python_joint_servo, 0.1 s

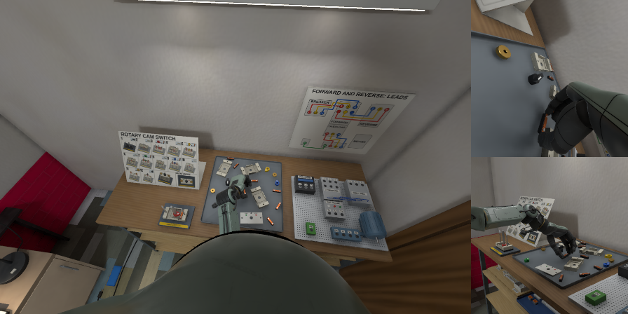R joints -19 0 86 -35 -48 8, 592 68 23, 19 -46 -87, 96 28 6, 39, tips 20 27 149, 27 86 150, 6 85 150, -16 80 145. Torso joints 844. Base. Camera 103 15 953, 60 13 -79, 21 -98 0
arm.servo_j([-0.332, 0.002, 1.493, -0.611, -0.831, 0.146])
arm.gripper.move(0.039)
arm.move_thumb(0.020, 0.027, 0.149)
arm.move_index(0.027, 0.086, 0.150)
arm.move_middle(0.006, 0.085, 0.150)
arm.move_ring(-0.016, 0.080, 0.145)
torso.move(0.844)
base.move(0.000, 0.000, 0.000)

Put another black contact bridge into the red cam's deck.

arm.servo_j([-0.333, -0.002, 1.518, -0.601, -0.850, 0.130])
arm.gripper.move(0.024)
arm.move_thumb(0.020, 0.031, 0.148)
arm.move_index(0.027, 0.082, 0.150)
